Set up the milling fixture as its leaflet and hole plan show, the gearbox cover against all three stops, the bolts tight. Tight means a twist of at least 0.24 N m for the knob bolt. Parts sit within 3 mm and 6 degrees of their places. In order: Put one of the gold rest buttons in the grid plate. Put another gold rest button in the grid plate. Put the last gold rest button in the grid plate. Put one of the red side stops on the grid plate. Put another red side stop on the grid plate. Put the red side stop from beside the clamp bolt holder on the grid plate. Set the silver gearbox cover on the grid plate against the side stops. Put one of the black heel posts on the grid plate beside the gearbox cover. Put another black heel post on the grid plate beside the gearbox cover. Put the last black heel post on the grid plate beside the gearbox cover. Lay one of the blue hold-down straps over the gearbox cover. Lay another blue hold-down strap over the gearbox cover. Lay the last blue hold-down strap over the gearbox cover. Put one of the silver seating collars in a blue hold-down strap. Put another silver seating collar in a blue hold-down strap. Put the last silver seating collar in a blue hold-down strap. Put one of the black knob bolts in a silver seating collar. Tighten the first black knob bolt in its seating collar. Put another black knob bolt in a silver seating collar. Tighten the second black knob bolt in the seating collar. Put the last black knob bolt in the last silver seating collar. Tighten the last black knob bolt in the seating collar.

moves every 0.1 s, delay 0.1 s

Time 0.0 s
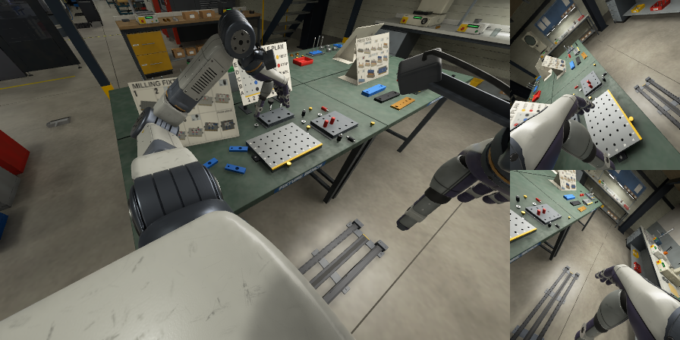C548 R565555285500600500583500555096t515488623i521606624m504606625r487607622l472604602e607515217 L513569377500600500416500445096t515512623i521394624m504394625r487393622l472396602e429571350 E557549

hold
B501500501
B502500505
B505500511
B508500517
B511500523
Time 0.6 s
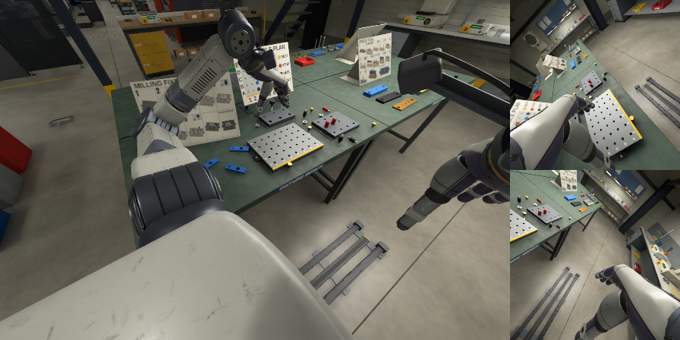C548 R565555285500600500583500555096t515488623i521606624m504606625r487607622l472604602e608515219 L513569378500600500417500445096t515512623i521394624m504394625r487393622l472396602e429571350 E557549

B513500528
B517499534
B520498539
B523498545
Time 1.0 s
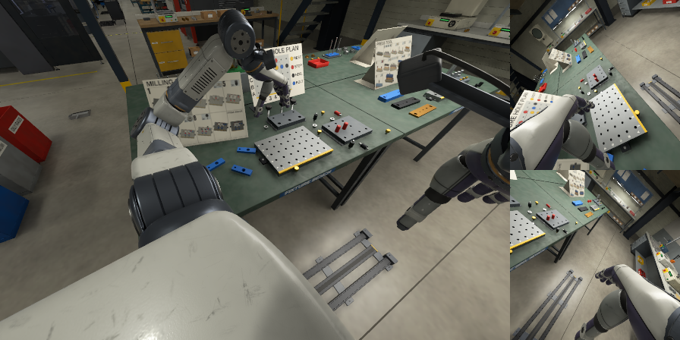C548 R565555285500600500583500555096t515488623i521606624m504606625r487607622l472604602e609515220 L513569378500600500417500445096t515512623i521394624m504394625r487393622l472396602e429571349 E557549

B527498550
B531496554
B534493558
B538491563
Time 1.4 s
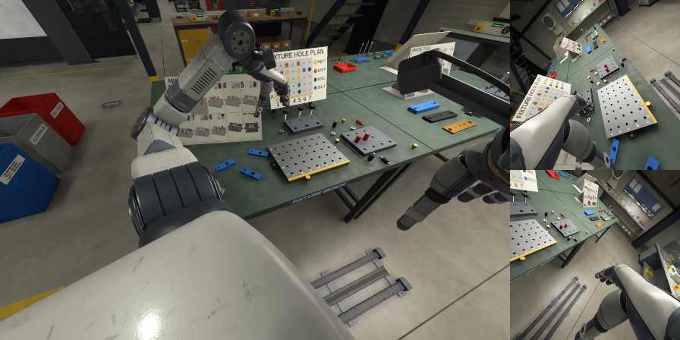C548 R565555285500600500583500555096t515488623i521606624m504606625r487607622l472604602e608515217 L513569377500600500417500445096t515512623i521394624m504394625r487393622l472396602e430571350 E557549

B541489567
B545485570
B548481574
B552477578
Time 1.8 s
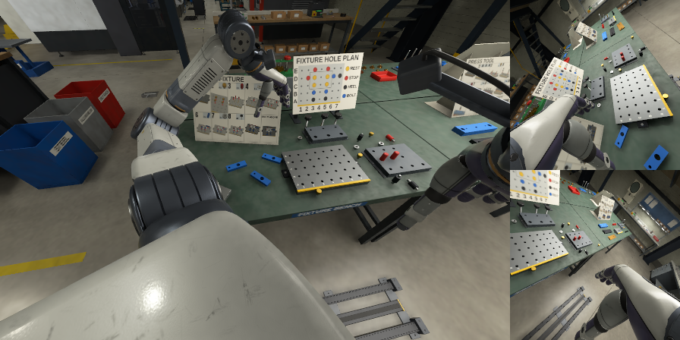C548 R565555285500600500583500555096t515488623i521606624m504606625r487607622l472604602e608515217 L513569378500600500417500445096t515512623i521394624m504394625r487393622l472396602e429571350 E557549

B553474580
B555469583
B555463586
B555458588
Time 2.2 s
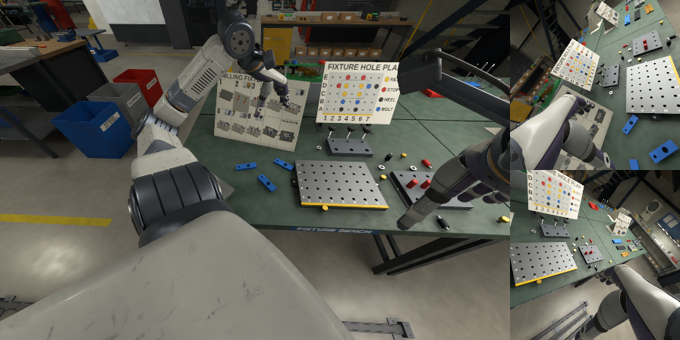C548 R565555285500600500583500555096t515488623i521606624m504606625r487607622l472604602e607515217 L513569377500600500417500445096t515512623i521394624m504394625r487393622l472396602e429571350 E557549

B554454589
B552449589
B551444591
B547441591
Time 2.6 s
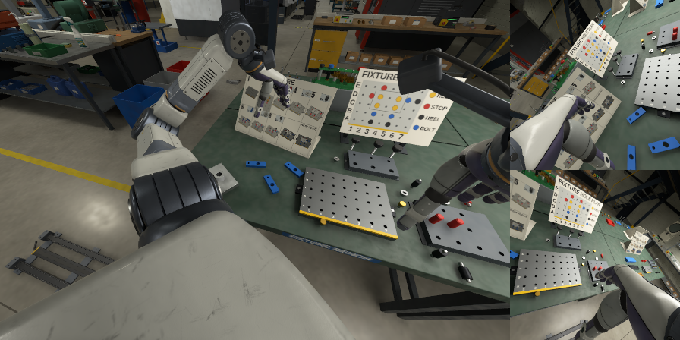C548 R565555285500600500583500555096t515488623i521606624m504606625r487607622l472604602e611515220 L513569377500600500417500445096t515512623i521394624m504394625r487393622l472396602e429571346 E557549

B543438592
B538436591
B534434591
B529434590
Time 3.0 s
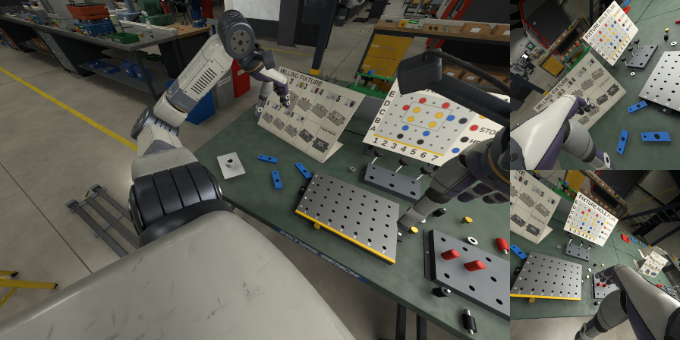C548 R565555285500600500583500555096t515488623i521606624m504606625r487607622l472604602e611515219 L513569377500600500417500445096t515512623i521394624m504394625r487393622l472396602e428571345 E557549

B523436587
B518436586
B514438584
B510442581
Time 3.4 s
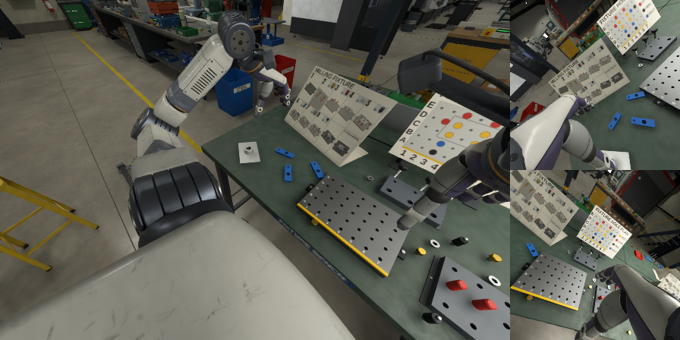C548 R565555285500600500583500555096t515488623i521606624m504606625r487607622l472604602e607515217 L513569377500600500417500445096t515512623i521394624m504394625r487393622l472396602e429571350 E557549

B505445579
B501449575
B499453572
B497458567
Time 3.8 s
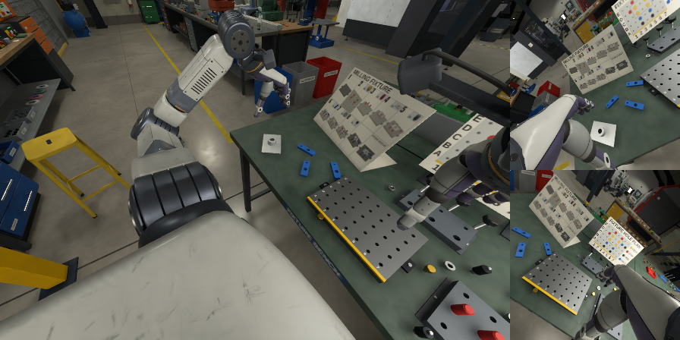C548 R565555285500600500583500555096t515488623i521606624m504606625r487607622l472604602e609515218 L513569378500600500417500445096t515512623i521394624m504394625r487393622l472396602e427571346 E557549

B495462564
B494466559
B494470555
B493474550
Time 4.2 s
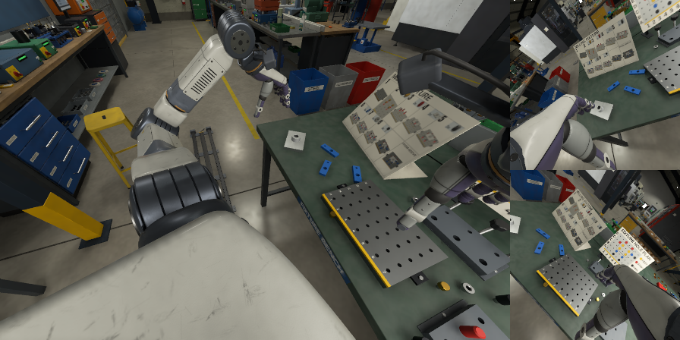C548 R565555285500600500583500555096t515488623i521606624m504606625r487607622l472604602e607515217 L513569378500600500417500445096t515512623i521394624m504394625r487393622l472396602e429571350 E557549

B493478546
B494481541
B494484535
B495488529
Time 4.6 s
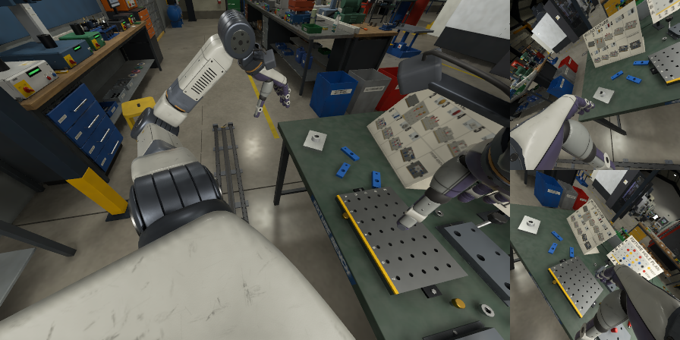C548 R565555285500600500583500555096t515488623i521606624m504606625r487607622l472604602e608515218 L513569378500600500417500445096t515512623i521394624m504394625r487393622l472396602e428571348 E557549

B496491524
B497493519
B497495513
B498497507
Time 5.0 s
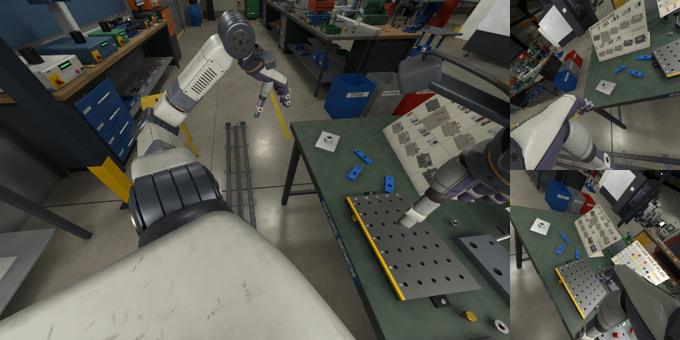C548 R565555285500600500583500555096t515488623i521606624m504606625r487607622l472604602e607515217 L513569378500600500417500445096t515512623i521394624m504394625r487393622l472396602e429571350 E557549

hold
hold
hold
hold
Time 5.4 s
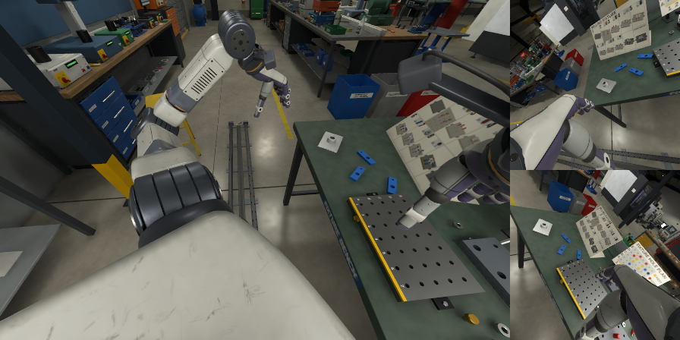C548 R565555285500600500583500555096t515488623i521606624m504606625r487607622l472604602e607515217 L513569378500600500417500445096t515512623i521394624m504394625r487393622l472396602e429571350 E557549

hold
hold
hold
hold
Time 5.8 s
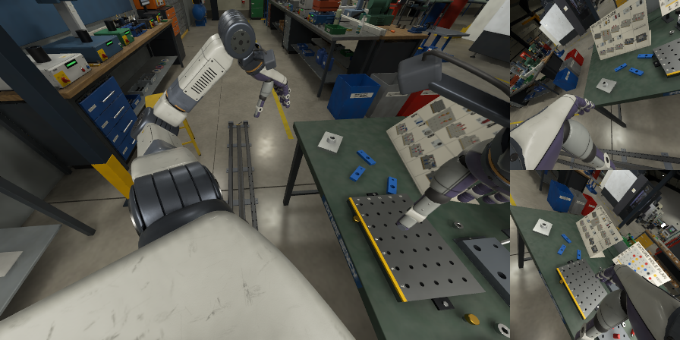C548 R565555285500600500583500555096t515488623i521606624m504606625r487607622l472604602e607515217 L513569378500600500417500445096t515512623i521394624m504394625r487393622l472396602e429571350 E557549

E498500
E486500
E462499
E431498
E398497
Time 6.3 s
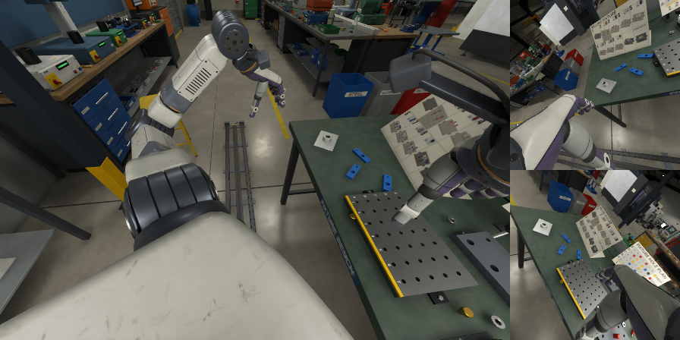C548 R562555288500600500581500559096t515488623i521606624m504606625r487607622l472604602e608515222 L506569378500600500419500441096t515512623i521394624m504394625r487393622l472396602e424571346 E555549

E371497
E350496
E338496
E336496
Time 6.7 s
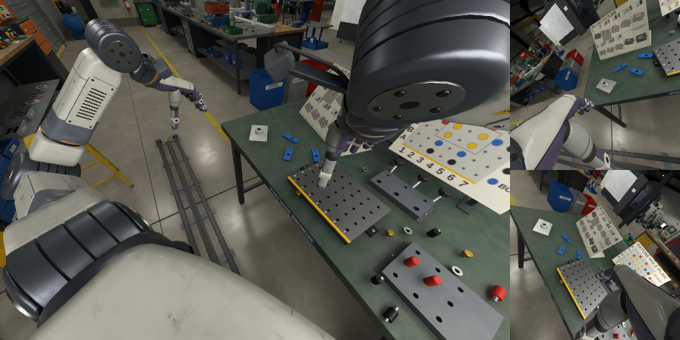C548 R529555309500600500544500590096t515488623i521606624m504606625r487607622l472604602e600515272 L438569363500600500455500410096t515512623i521394624m504394625r487393622l472396602e379571297 E527548

E343496
E360497
E385497
E416498
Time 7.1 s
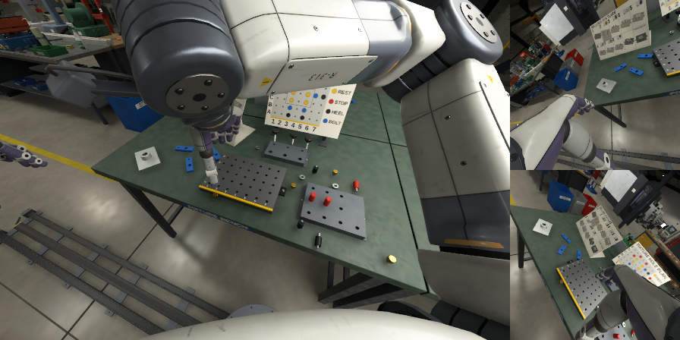C547 R475555309500600500480500598096t515488623i521606624m504606625r487607622l472604602e554516324 L370569295500600500520500402096t515512623i521394624m504394625r487393622l472396602e364571208 E489547

E450499
hold
hold
hold
